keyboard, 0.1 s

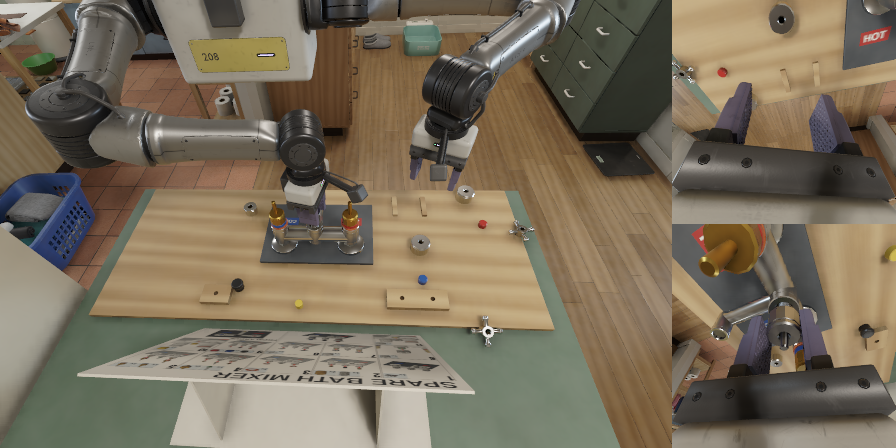R -71 502 434, 0 100 0, -29 0 -96, 32. L 164 436 459, 0 100 0, -89 0 46, 60. Base. Camera 1485, -4 78 62, 100 5 0

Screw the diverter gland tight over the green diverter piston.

R> f1 x4
